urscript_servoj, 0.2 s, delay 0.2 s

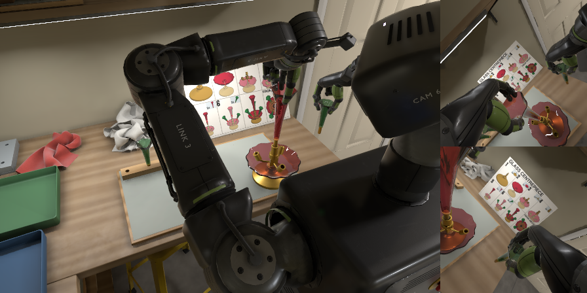R joints 105 72 -92 119 -101 68 -145, 460 -277 211, 0 0 -100, 97 25 0, 19, tips 14 28 124, 23 62 125, 6 63 125, -11 43 56, -22 42 51. L joints 117 9 -84 100 -102 86 -102, 431 -88 320, 6 -1 -100, -96 26 -6, 47, tips 15 -17 124, 24 -80 126, 6 -78 125, -10 -43 56, -22 -42 51. Torso joints 430. Base. Camera -135 324 700, 71 -30 -63, -39 -92 0
servoj([1.8289, 1.2638, -1.5987, 2.0795, -1.7565, 1.1838, -2.5245]) # right
rq_move(204) # right
set_thumb([0.014, 0.028, 0.124]) # right
set_index([0.023, 0.062, 0.125]) # right
set_middle([0.006, 0.063, 0.125]) # right
set_ring([-0.011, 0.043, 0.056]) # right
set_little([-0.022, 0.042, 0.051]) # right
servoj([2.0352, 0.1591, -1.4621, 1.7479, -1.7772, 1.5080, -1.7795]) # left
rq_move(130) # left
set_thumb([0.015, -0.017, 0.124]) # left
set_index([0.024, -0.080, 0.126]) # left
set_middle([0.006, -0.078, 0.125]) # left
set_ring([-0.010, -0.043, 0.056]) # left
set_little([-0.022, -0.042, 0.051]) # left
set_torso([0.430])
set_base([0.000, 0.000, 0.0000])

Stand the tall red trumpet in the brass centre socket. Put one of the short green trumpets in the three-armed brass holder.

rq_move(243) # right
set_thumb([0.014, 0.040, 0.121]) # right
set_index([0.022, 0.055, 0.123]) # right
set_middle([0.006, 0.056, 0.122]) # right
set_ring([-0.011, 0.043, 0.055]) # right
set_little([-0.021, 0.041, 0.052]) # right
servoj([2.0132, 0.1617, -1.4823, 1.7759, -1.8046, 1.4942, -1.7531]) # left
rq_move(169) # left
set_thumb([0.015, -0.030, 0.122]) # left
set_index([0.023, -0.071, 0.125]) # left
set_middle([0.006, -0.072, 0.124]) # left
set_little([-0.021, -0.041, 0.052]) # left
